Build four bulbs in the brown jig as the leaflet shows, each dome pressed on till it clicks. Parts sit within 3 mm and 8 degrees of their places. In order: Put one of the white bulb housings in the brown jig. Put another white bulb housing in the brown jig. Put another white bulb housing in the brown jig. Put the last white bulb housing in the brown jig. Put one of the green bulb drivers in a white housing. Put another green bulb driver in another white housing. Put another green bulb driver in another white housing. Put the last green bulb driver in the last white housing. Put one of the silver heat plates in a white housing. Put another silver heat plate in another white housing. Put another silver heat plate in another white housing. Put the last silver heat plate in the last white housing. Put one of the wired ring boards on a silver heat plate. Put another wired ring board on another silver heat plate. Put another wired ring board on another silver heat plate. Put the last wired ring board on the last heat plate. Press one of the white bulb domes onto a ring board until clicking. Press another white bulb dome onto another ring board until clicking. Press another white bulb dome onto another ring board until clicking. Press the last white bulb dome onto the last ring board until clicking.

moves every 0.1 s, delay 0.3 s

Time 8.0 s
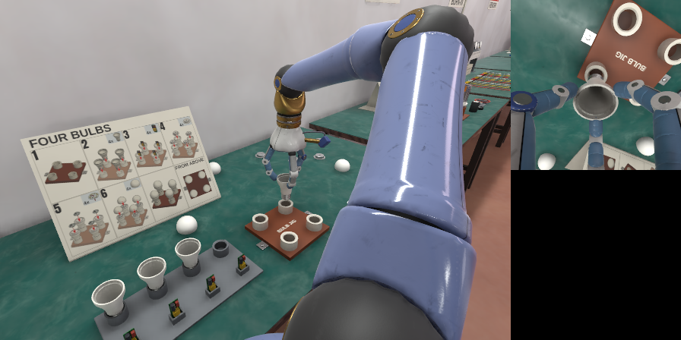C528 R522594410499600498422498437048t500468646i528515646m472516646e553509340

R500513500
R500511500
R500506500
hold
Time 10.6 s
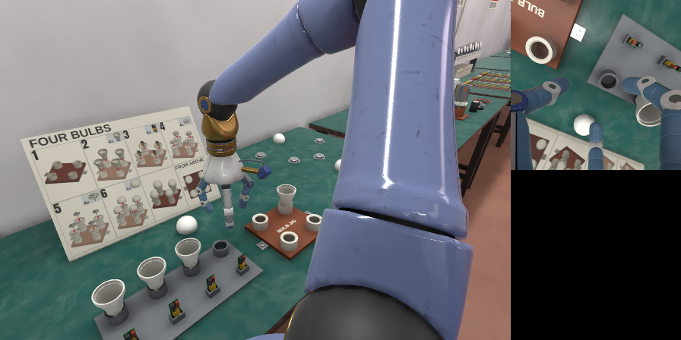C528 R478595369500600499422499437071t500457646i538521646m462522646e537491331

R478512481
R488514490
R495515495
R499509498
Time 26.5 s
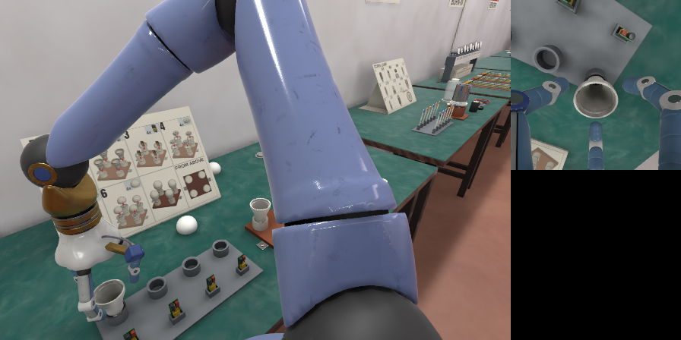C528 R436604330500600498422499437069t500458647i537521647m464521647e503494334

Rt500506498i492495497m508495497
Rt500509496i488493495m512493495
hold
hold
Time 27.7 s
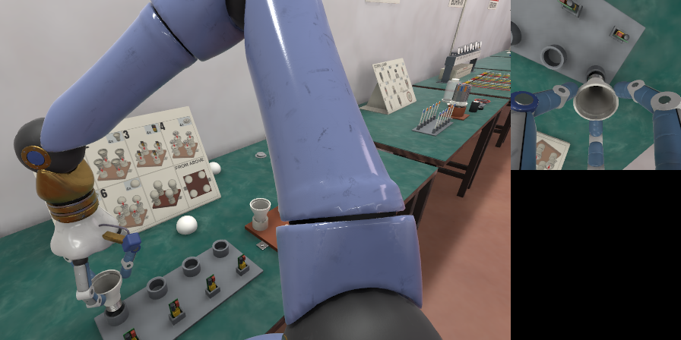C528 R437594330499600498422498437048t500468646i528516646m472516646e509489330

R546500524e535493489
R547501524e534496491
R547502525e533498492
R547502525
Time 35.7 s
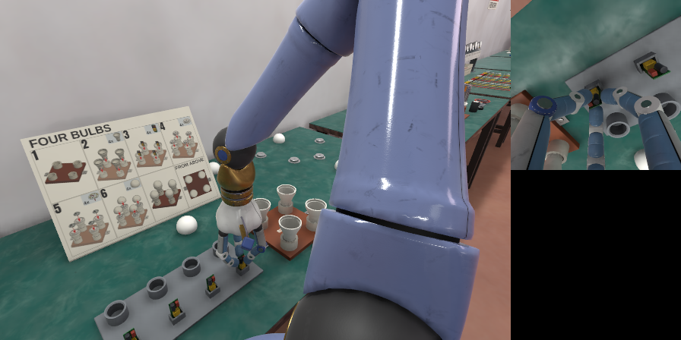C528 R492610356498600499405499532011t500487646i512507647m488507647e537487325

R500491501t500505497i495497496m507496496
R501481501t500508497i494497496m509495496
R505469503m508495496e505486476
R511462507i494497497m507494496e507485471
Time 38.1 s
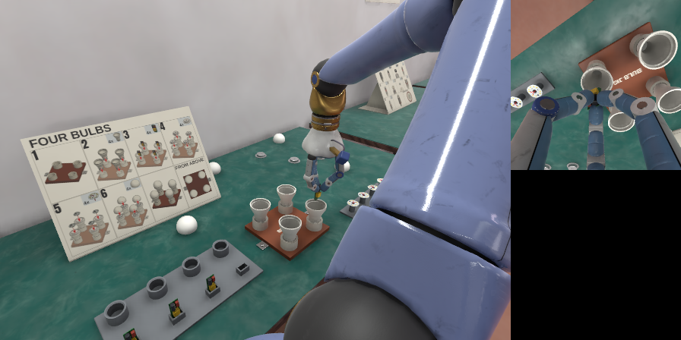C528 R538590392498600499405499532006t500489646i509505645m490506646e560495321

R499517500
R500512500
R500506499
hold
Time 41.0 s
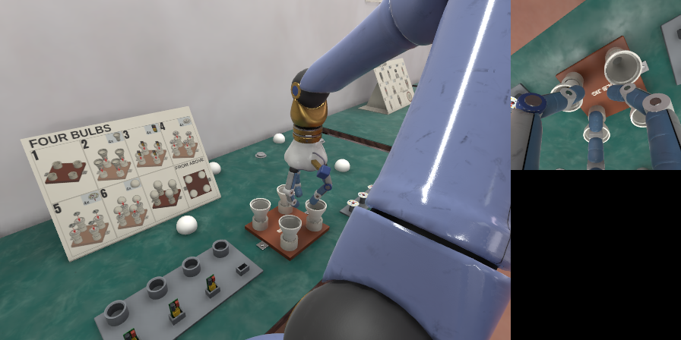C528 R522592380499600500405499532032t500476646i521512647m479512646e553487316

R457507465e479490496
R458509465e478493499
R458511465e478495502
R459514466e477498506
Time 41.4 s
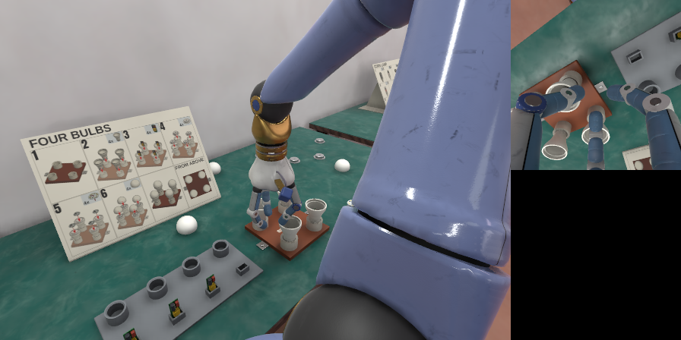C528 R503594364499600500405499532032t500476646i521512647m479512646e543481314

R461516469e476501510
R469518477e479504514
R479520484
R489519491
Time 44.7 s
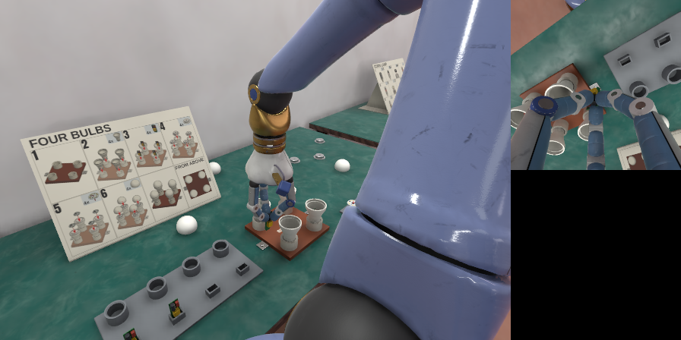C528 R511588368497600499405498532005t500488646i508504645m490506646e549482311

R508505506i497498498m506492495
Rt500506497i499499499m505493496
hold
hold
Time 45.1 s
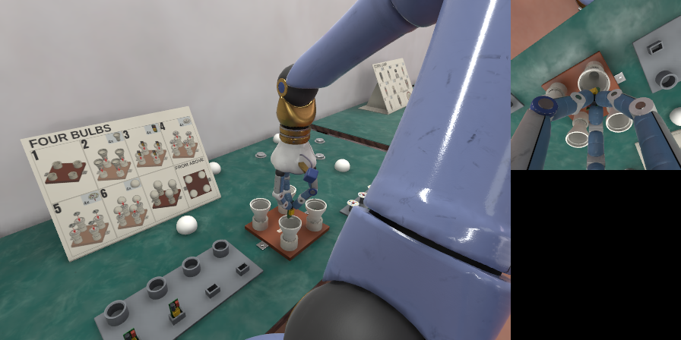C528 R520589375498600499405498532005t500488646i508504645m490506646e553485313

R499505500i498499499
R498511500
R499516500
R499518499
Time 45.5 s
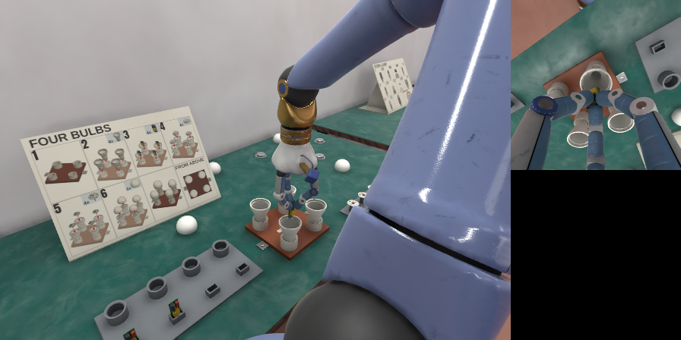C528 R519590375498600500405498532006t500488646i508504645m490506646e553485313

R499516499
R499512500
R500507500
hold
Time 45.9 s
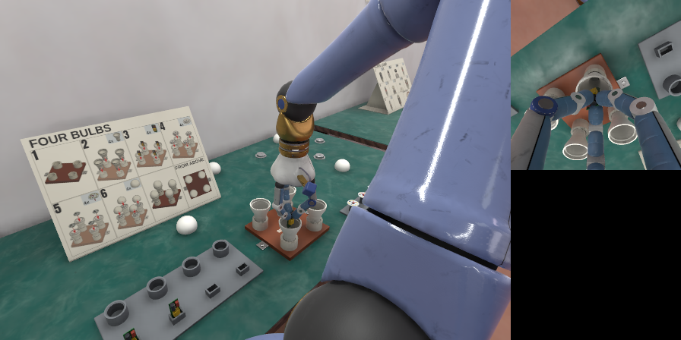C528 R519597375498600499405498532006t500488646i508504645m490506646e554488317

Ri499500500
hold
Rt500505498m504494497
Rt500502499i499500500m501498499
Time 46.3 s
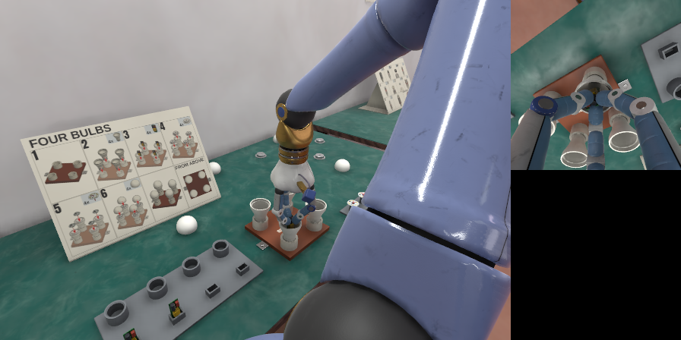C528 R519599375498600500405498532006t500488646i508504645m490506646e554489318

Rt500499500i500500499m499500500
Rt500499500i501500500m499501500
Rt500498500i502501500m499501500
Rt500498500i503502500m498501500
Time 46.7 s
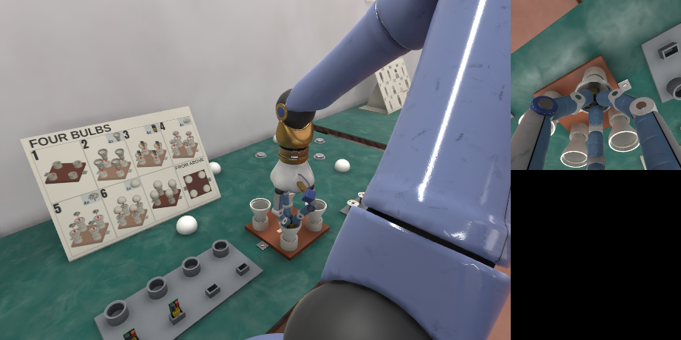C528 R519599375498600500405498532007t500487646i508505645m489506646e554489318

Rt500494500i507504500m495503500
Rt500491500i510506501m492504500
hold
Ri506504501m495503500
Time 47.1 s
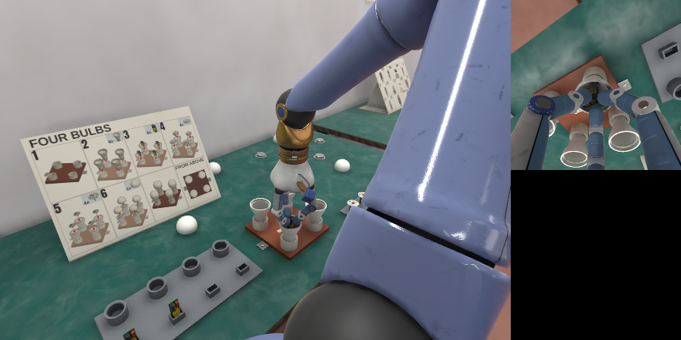C528 R519599375498600500405498532014t500484646i511506645m487508646e554489318

hold
hold
hold
hold
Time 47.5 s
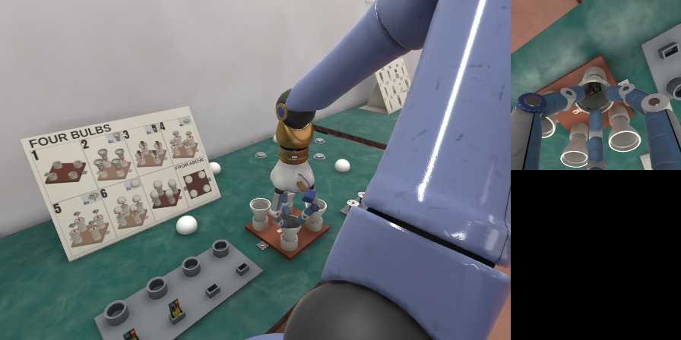C528 R519599375498600500405498532031t500477646i520512646m480512646e554489318

R497491499
R493485495
R483489485
R471496476e482487491
R463502471e478488494
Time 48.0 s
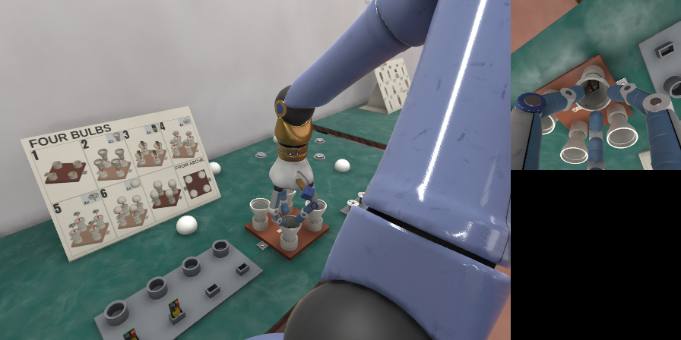C528 R518596374498600500405498532031t500476646i521512646m480512646e553487316

R460505469e478490497
R460506468e478492498
R460507467e478494500
R459507467e477496502
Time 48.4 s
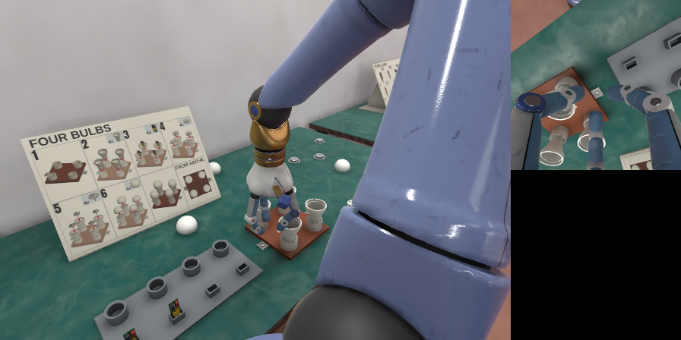C528 R502596362499600500405499532031t500476646i521512646m480512646e544481313

R459507468e476497504
R459506468e476498505
R460506468e475499505
R461506469
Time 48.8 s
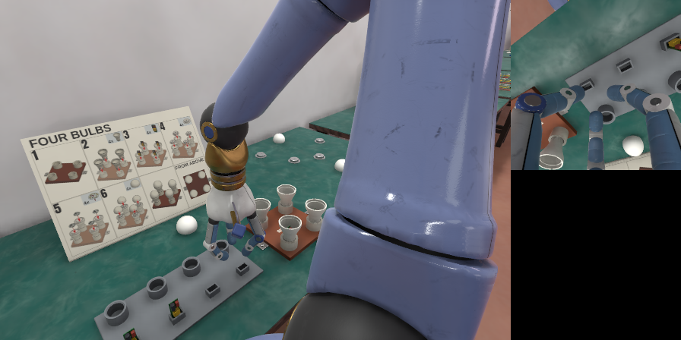C528 R484599347499600500405499532031t500476646i521512646m480512646e533479314

R463508471
R472512478
R482516486
R491516494
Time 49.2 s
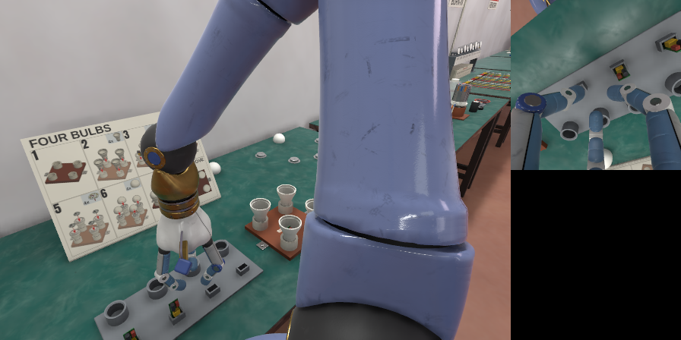C528 R467602333499600500405499532031t500476646i521512646m480512646e521479316

R497515498e496510516
R500509499e501508511
hold
hold
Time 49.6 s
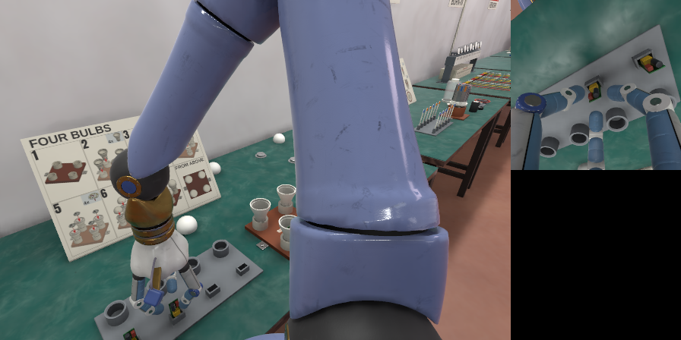C528 R462609329498600499405499532031t500476646i521512646m480512646e515483323

hold
Rt500502500i498499500m502499500
Rt500504500i496498500m503498500
Rm503498500
Rt500504500i496498500m504498500
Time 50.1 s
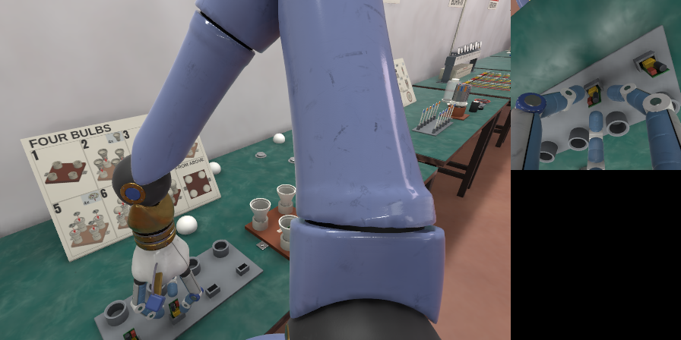C528 R462610329498600500405498532031t500477646i520512646m480512646e515484324

Rt500504500i496498500m504498500
Rt500504500i496498500m504498500
Rt500504500i496498500m504498500
Rt500504500i496497500m504497500
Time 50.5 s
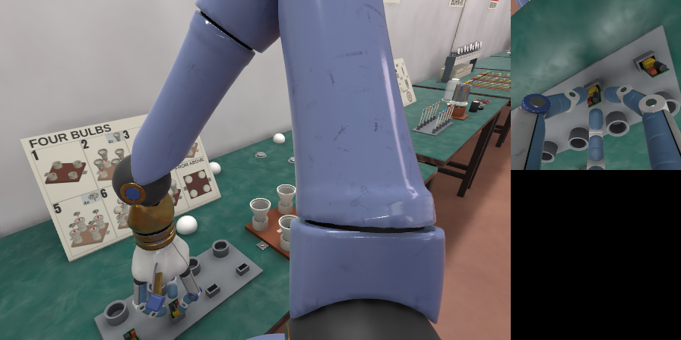C528 R462610329498600500405498532019t500483646i515509646m485509646e515484324

Rt500504500i496497500m504497500
Rt500504500i496497500m504497500
Rt500500501i498499500m502499500
Rt500502499i496498498m504498498
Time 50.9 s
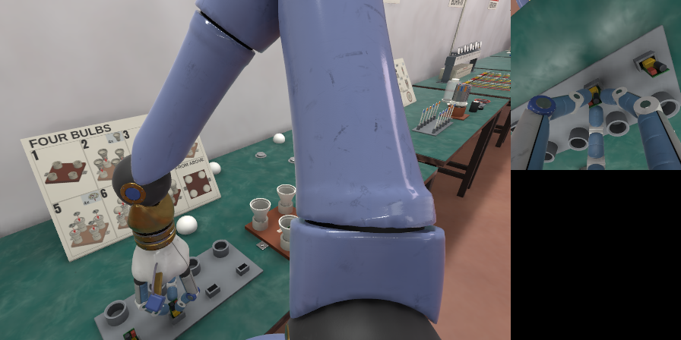C528 R462610329498600500405498532011t500487646i512507647m488507647e515484324

Rt500506497i492495495m508495495
Rt500508496i490495494m510494494
R500498500t500507496
R500489500
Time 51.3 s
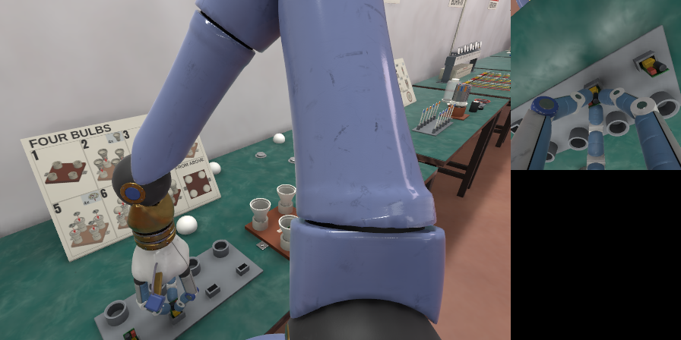C528 R462610329498600500405498532008t500487647i510506647m490506647e515484324

R500479501i492495495
R505467506t500507496m509494494
R510460513
R518465524
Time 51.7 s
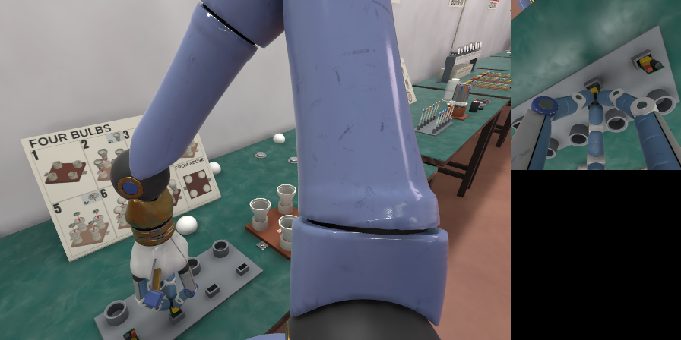C528 R462605329498600500405498532007t500488646i509505646m490506646e518482321

R525474534
R529483540
R531489542e520505504
R531494543
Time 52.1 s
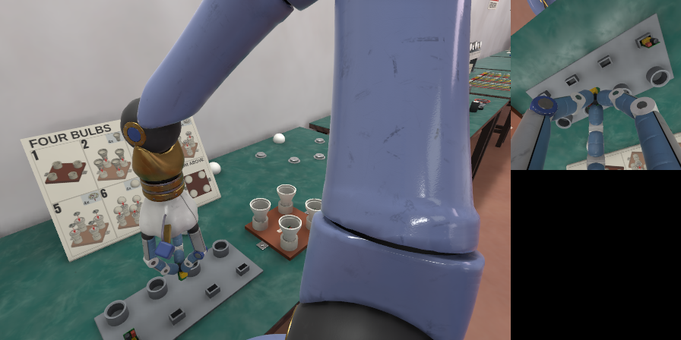C528 R469590339498600500405498532006t500488645i509505645m490506646e530478312

R531497543
R532499544
R532500544
R532500544
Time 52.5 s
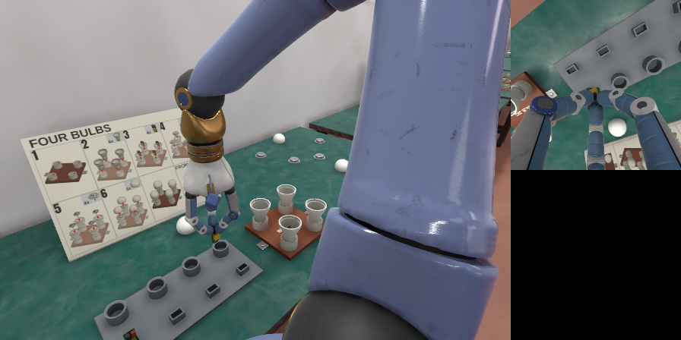C528 R483587358497600499405498532006t500488645i509505645m490506646e539482316

R532500545
R531500545m508493495e511516516
R531500545e508517517
R532500544
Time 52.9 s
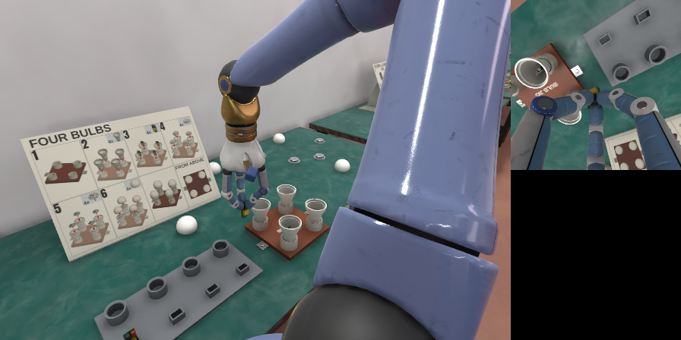C528 R497586377497600499405498532006t500488645i509505645m490506646e547489323

R533501544
R531502543
R528503539
R522506528
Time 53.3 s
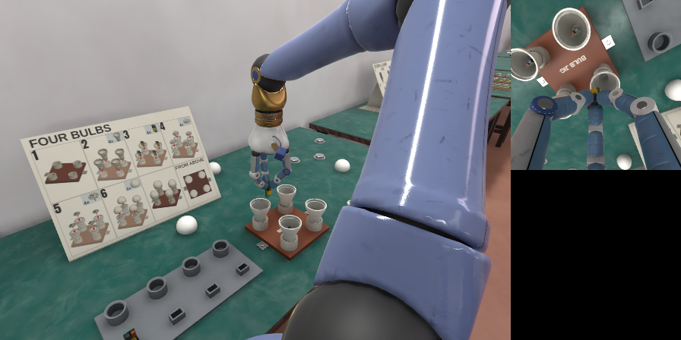C528 R511586397497600499405498532006t500488646i509505645m490506646e552498331

R514507517
R507505509
R502502503
hold
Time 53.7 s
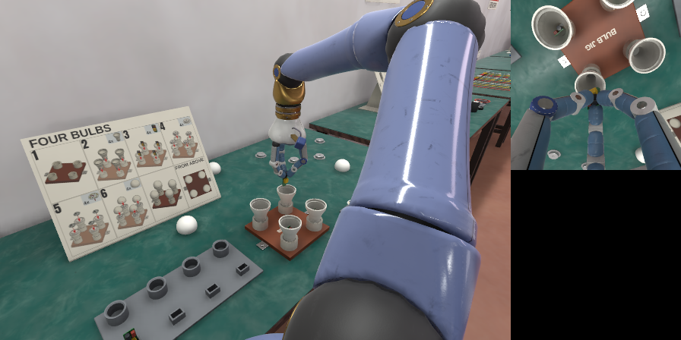C528 R520588410498600499405498532006t500488645i509505645m490506646e553507338

hold
R500505500
R499511500
R499516500
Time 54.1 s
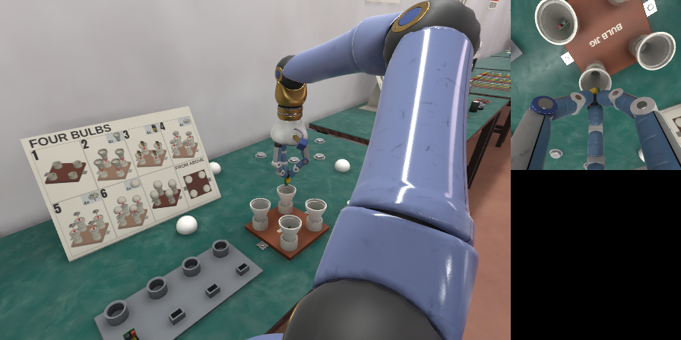C528 R521589410498600499405498532006t500488646i509505645m490506646e553507338

R499519500
R499517500t500508496i493496496m508492495
R500513499e499502502
R500507499
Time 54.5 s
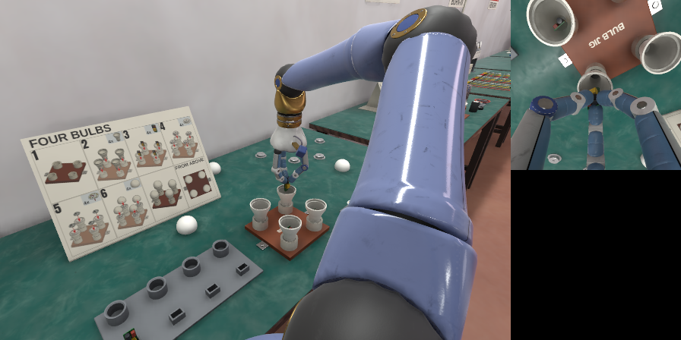C528 R520595410498600499405498532006t500488645i509505645m490506646e554510340

hold
hold
Rt500506497i495497497m506494496
Rt500502499i498499499m502498499
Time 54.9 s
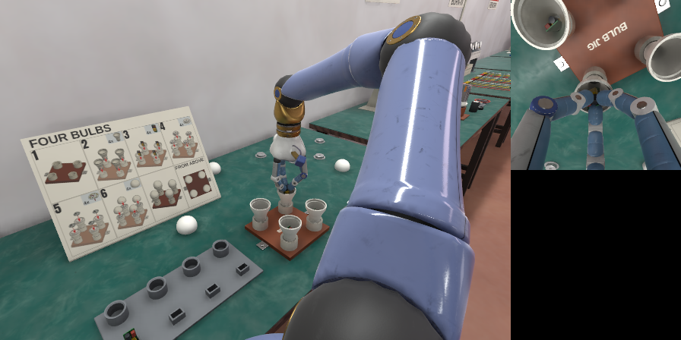C528 R520599410498600500405498532006t500488646i509505645m490505646e553510341

Rt500499500i501500500m499500500
Rt500499500i501501500m499501500
Rt500498500i502501500m498501500
Rt500498500i502501500
Rt500494500i506504500m495503500
Rt500492500i509505501m492505500
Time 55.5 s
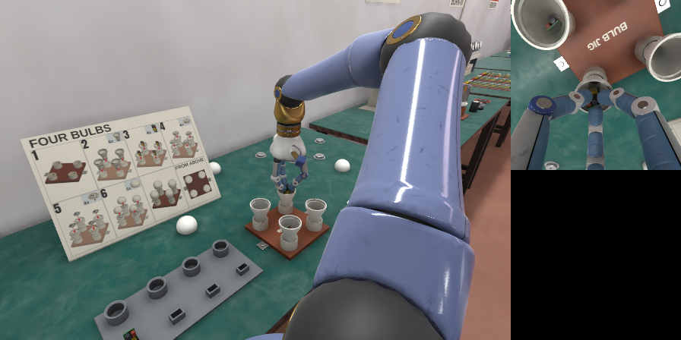C528 R520599410498600500405498532010t500486646i510505645m488507646e553510341

Rt500493500i508505501
hold
Rt500498501
Ri501501500
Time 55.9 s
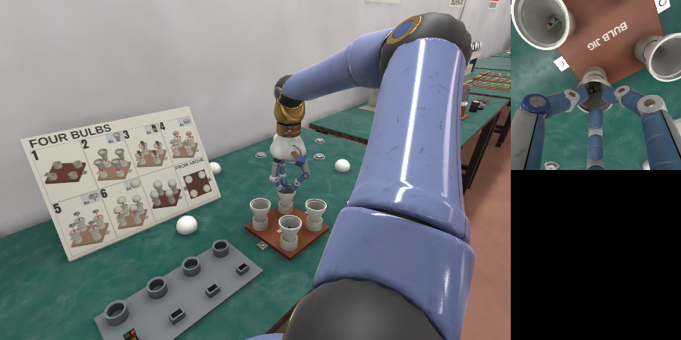C528 R520599410498600500405498532026t500478646i518510646m482510646e553510341

Ri501501500
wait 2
R499492498
R495485493
R486487481
R477494470
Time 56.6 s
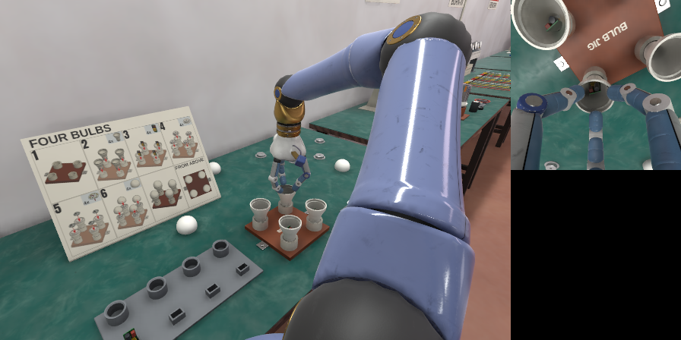C528 R520599410498600499405498532031t500476647i521512646m480512646e553510340

R472499463
R469502460
R469503459e489480487
R469504459e487481488
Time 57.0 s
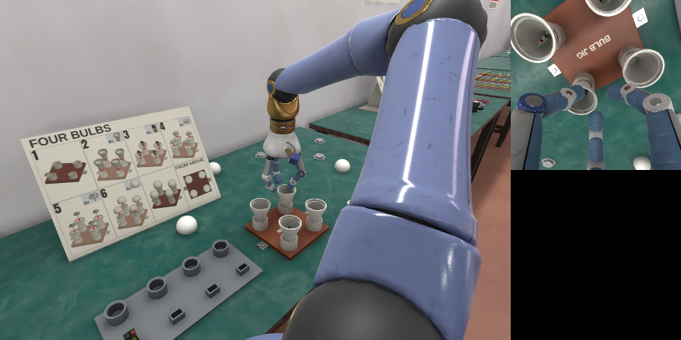C528 R513594400498600500405498532031t500476647i521512646m480512646e552501334

R468504459e486484489
R467504459
R467504459
R468504459
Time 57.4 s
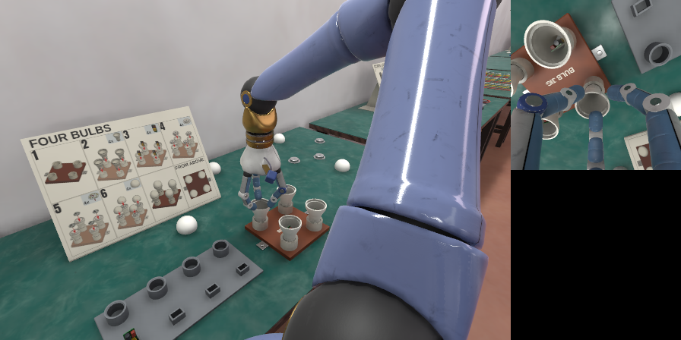C528 R499596382499600500405499532031t500476647i521512646m480512646e546493328

R469503459
R468503459
R468504459
R468505459e475491495
